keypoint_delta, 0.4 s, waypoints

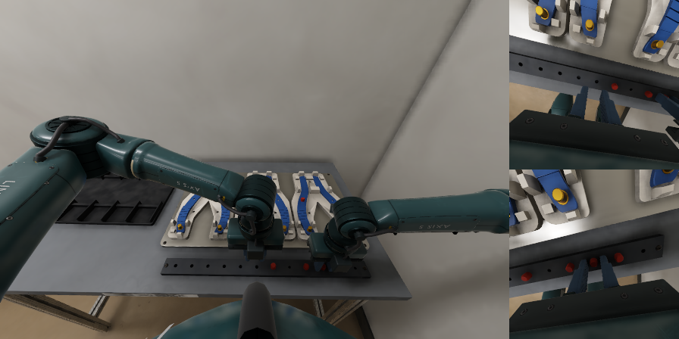R 182 474 194, 0 100 0, 100 0 -2, 23. L 1 421 196, -2 100 1, 100 2 -1, 23. Base. Camera 1362, 0 62 79, 100 0 0

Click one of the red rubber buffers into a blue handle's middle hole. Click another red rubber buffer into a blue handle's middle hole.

R499500499525500502479499503 L500500501500500497500500498
